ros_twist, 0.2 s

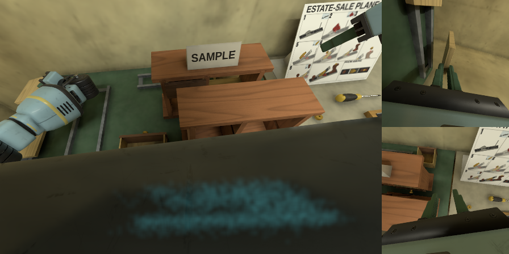R 426 -402 304, 48 7 -87, 31 -94 10, 36. L 610 508 81, 32 92 -22, 7 21 98, 11. Base. Head -8 62. Camera 126 -8 529, 46 -6 -89, -13 -99 0

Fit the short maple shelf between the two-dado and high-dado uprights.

right_twist: {linear: {x: 0.000, y: 0.000, z: 0.000}, angular: {x: 0.00, y: 0.00, z: 0.00}}
right_gripper: {position: 0.036}
left_twist: {linear: {x: -0.005, y: -0.013, z: 0.082}, angular: {x: 0.00, y: 0.00, z: 0.00}}
left_gripper: {position: 0.000}
cmd_vel: {linear: {x: 0.000, y: 0.000}, angular: {z: 0.00}}
head: {pan: 0.00, tilt: 0.00}
